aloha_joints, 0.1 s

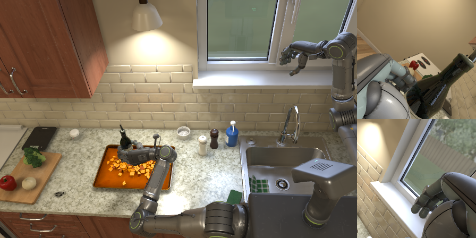R joints 92 17 89 43 -114 24, 685 -17 1600, 20 27 -94, 83 46 31, 45, tips 18 24 148, 25 86 149, 5 87 149, -15 87 145, -33 91 130. L joints 13 49 110 150 104 -31, 568 738 1207, 71 66 -25, 68 -73 0, 50, tips 18 -21 148, 24 -89 149, 4 -90 149, -15 -91 144, -32 -85 130. Torso joints 875. Camera -384 311 2292, 73 11 -68, 9 -99 -7
[0.224, 0.856, 1.912, 2.623, 1.822, -0.544, 0.44, 0.018, -0.021, 0.148, 0.024, -0.089, 0.149, 0.004, -0.090, 0.149, -0.015, -0.091, 0.144, -0.032, -0.085, 0.130, 1.603, 0.293, 1.550, 0.756, -1.982, 0.425, 0.39, 0.018, 0.024, 0.148, 0.025, 0.086, 0.149, 0.005, 0.087, 0.149, -0.015, 0.087, 0.145, -0.033, 0.091, 0.130, 0.875]

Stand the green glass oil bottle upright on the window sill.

[0.361, 0.772, 1.922, 2.553, 1.839, -0.700, 0.31, 0.020, -0.044, 0.143, 0.025, -0.076, 0.147, 0.005, -0.083, 0.148, -0.015, -0.087, 0.144, -0.032, -0.085, 0.130, 1.465, 0.302, 1.701, 0.883, -1.953, 0.440, 0.35, 0.018, 0.030, 0.147, 0.025, 0.083, 0.148, 0.005, 0.085, 0.148, -0.015, 0.087, 0.145, -0.033, 0.090, 0.130, 0.875]
